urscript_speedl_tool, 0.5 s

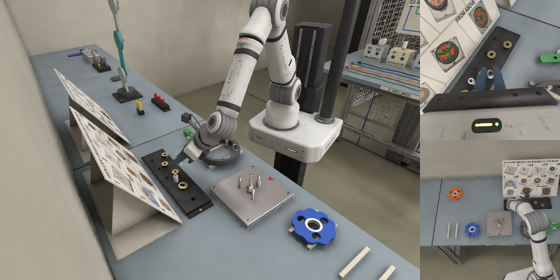R -130 544 689, -66 71 25, 35 0 93, 13. Camera 619, -3 56 82, 100 4 0

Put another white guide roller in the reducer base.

speedl(in_tool([-0.144, -0.052, -0.191, 0.45, 0.00, -0.44]), a=5)
rq_move(255)
